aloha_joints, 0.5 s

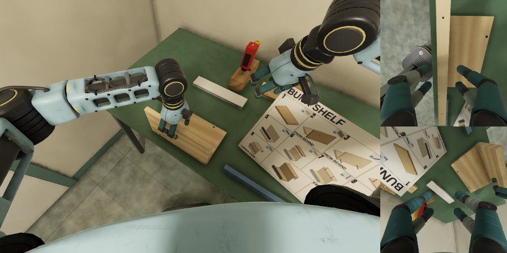R joints 64 79 -50 136 83 -90 -44, 407 -262 316, 34 5 -94, -15 99 0, 41, tips 19 -28 131, 19 28 131, -19 28 131, -19 -28 131. L joints 75 17 -89 98 75 -89 -142, 409 -6 158, 0 0 -100, 74 -68 -1, 48, tips 18 32 131, 19 -32 131, -19 -32 131, -19 32 131. Torso joints 758. Base. Head -8 60. Camera 119 -11 660, 49 -7 -87, -14 -99 0
[1.302, 0.297, -1.552, 1.706, 1.309, -1.550, -2.474, 0.43, 0.018, 0.032, 0.131, 0.019, -0.032, 0.131, -0.019, -0.032, 0.131, -0.019, 0.032, 0.131, 1.118, 1.384, -0.870, 2.380, 1.445, -1.565, -0.767, 0.36, 0.019, -0.028, 0.131, 0.019, 0.028, 0.131, -0.019, 0.028, 0.131, -0.019, -0.028, 0.131, 0.758, 0.000, 0.000, 0.000, -0.143, 1.051]

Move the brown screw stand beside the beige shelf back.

[1.386, 0.531, -1.435, 1.916, 1.435, -1.667, -2.516, 0.43, 0.018, 0.032, 0.131, 0.019, -0.033, 0.131, -0.019, -0.033, 0.131, -0.019, 0.033, 0.131, 1.120, 1.382, -0.870, 2.381, 1.444, -1.568, -0.765, 0.37, 0.019, -0.028, 0.131, 0.019, 0.028, 0.131, -0.019, 0.028, 0.131, -0.019, -0.028, 0.131, 0.757, 0.000, 0.000, 0.000, -0.140, 1.051]
